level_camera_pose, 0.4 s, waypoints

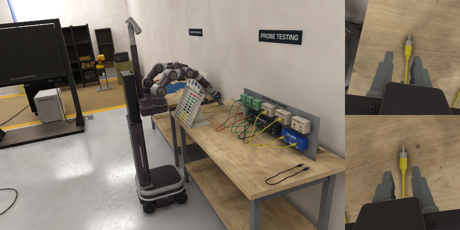R 378 791 2255, 53 84 15, 27 0 -96, 28. L 328 763 2419, 51 84 19, 34 1 -94, 28. Base. Camera 867, -4 35 93, 99 10 0
R595698814553584515527500404028 L582691855551584519534501406028 B500500500

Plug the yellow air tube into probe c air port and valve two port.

R595700813553584515527500404028 L583700850551584519535500406028
